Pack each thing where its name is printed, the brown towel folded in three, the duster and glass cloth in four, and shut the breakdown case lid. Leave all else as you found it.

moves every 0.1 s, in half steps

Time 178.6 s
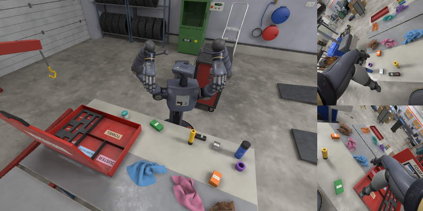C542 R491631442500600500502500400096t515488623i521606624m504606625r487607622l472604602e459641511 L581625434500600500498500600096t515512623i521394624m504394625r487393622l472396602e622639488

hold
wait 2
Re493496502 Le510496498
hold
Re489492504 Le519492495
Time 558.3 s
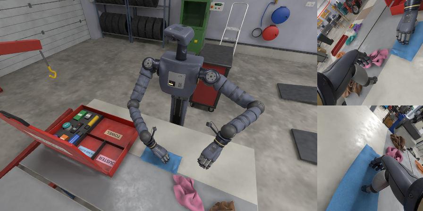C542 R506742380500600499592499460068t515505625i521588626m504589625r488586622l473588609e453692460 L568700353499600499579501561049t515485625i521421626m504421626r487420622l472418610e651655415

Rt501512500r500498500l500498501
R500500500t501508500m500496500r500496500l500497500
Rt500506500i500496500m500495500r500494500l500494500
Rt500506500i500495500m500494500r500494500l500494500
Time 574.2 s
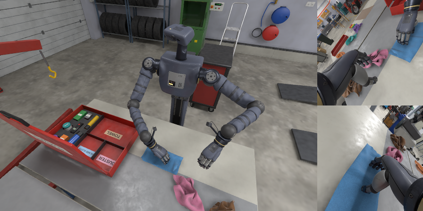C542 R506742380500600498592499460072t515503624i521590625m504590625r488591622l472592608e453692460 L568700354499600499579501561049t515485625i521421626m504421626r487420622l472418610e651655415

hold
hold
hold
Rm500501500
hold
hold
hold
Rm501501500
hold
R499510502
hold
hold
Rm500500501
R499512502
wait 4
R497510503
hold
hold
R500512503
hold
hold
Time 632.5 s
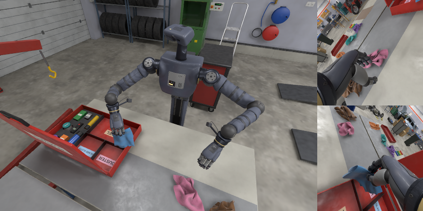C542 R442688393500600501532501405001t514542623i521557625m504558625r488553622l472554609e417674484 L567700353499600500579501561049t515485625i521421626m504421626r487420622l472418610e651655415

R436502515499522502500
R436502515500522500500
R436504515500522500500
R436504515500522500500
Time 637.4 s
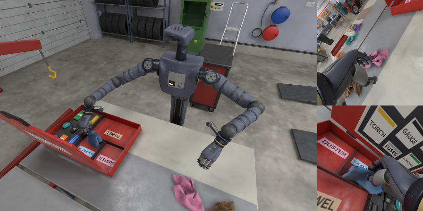C542 R379712411500600499461499408001t514542623i521557625m504558625r488553622l472554609e412672509 L567700353499600500579501561049t515485625i521421626m504421626r487420622l472418610e651656415

R497514487
R492512481
R489512478
R489512478
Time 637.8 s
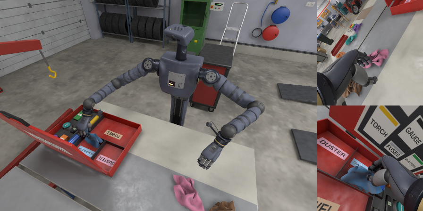C542 R377715408500600500461500408001t514542623i521557625m504558625r488553622l472554609e413674505 L567700353499600500579501561049t515485625i521421626m504421626r487420622l472418610e651655415

R492512478
R494512479
R494512479
R492514481
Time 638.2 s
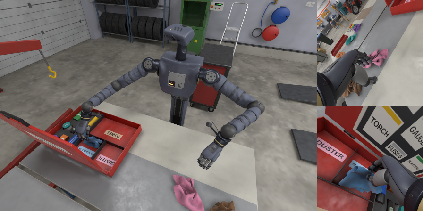C542 R376718403500600500462500408001t514542623i521557625m504558625r488553622l472554609e414675499 L567700353499600500579501561049t515485625i521421626m504421626r487420622l472418610e651655415

R492516481
R493520484
R494520482
R493518484
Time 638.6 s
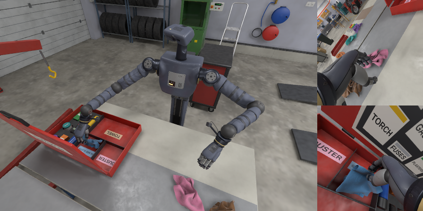C542 R374721400500600500462500408001t514542623i521557625m504558625r488553622l472554609e416676494 L567700353499600500579501561049t515485625i521421626m504421626r487420622l472418610e651655415

R494518482
R493518484
R494516485
R496512489
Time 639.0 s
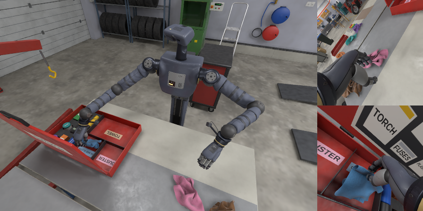C542 R373725396500600500462500408001t514542623i521557625m504558625r488553622l472554609e418677489 L567700353499600500579501561049t515485625i521421626m504421626r487420622l472418610e651655415

R498508493
hold
hold
hold
hold
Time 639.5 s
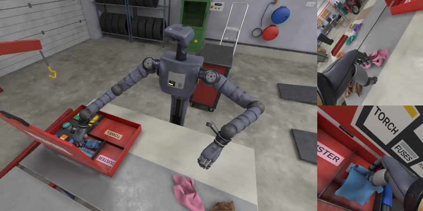C542 R372727395500600500462500408001t514542623i521557625m504558625r488553622l472554609e418677487 L567700353499600500579501561049t515485625i521421626m504421626r487420622l472418610e651655415

R498502499
R498504496
R496508492
R494512488
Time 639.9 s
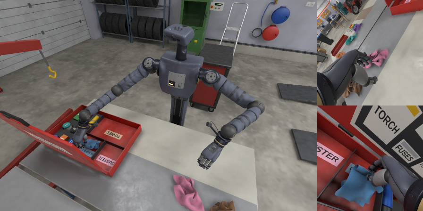C542 R371728393500600500461500408001t514542623i521557625m504558625r488553622l472554609e419677486 L567700353499600500579501561049t515485625i521421626m504421626r487420622l472418610e651656415

R496514486
R496514486
R494514485
R494514485
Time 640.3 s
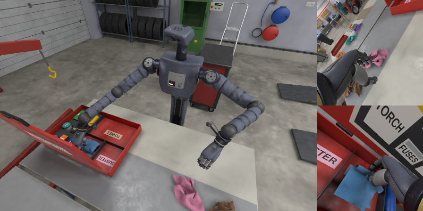C542 R371731391500600500461500408001t514542623i521557625m504558625r488553622l472554609e420676481 L567700353499600500579501561049t515485625i521421626m504421626r487420622l472418610e651655415

R494514488
R496514489
R495514491502500501500
R495512491
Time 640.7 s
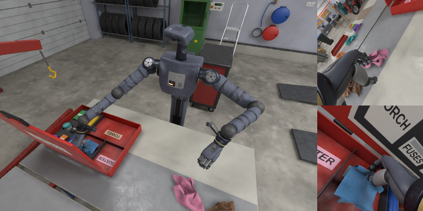C542 R369734388500600500462500408001t514542623i521557625m504558625r488553622l472554609e422675475 L567700353499600500579501561049t515485625i521421626m504421626r487420622l472418610e651656415

R498512490
R496512492
R498510493
R498506496
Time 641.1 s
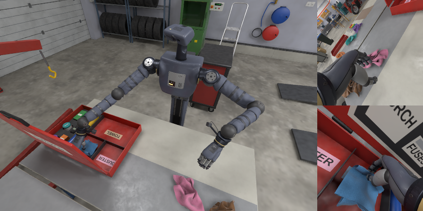C542 R369737386500600500462500408001t514542623i521557625m504558625r488553622l472554609e424674471 L567700353499600500579501561049t515485625i521421626m504421626r487420622l472418610e651655415

R498502499
hold
hold
R502500501497500500500t503514495i500491497
R500500503496500502500t503512496m500495498
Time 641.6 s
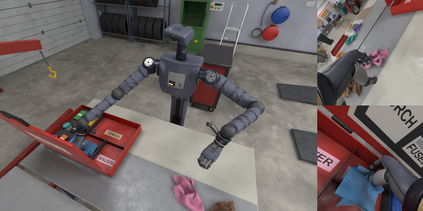C542 R369737386500600499462499408001t514542623i521557625m504558625r488553622l472554609e424674471 L568700353499600500579501561049t515485625i521421626m504421626r487420622l472418610e651655415

R502498504493500502500t503507497i500495498m500497498r500502500l500502500
R502498504492502504500t502498500i499500499m500500499r500506500l500506500
R500494503489502504500t501488502i499507501m500506500r500511500l500512500
R500488503487500503500t501490502i500505501m500504501r500507500l500508500
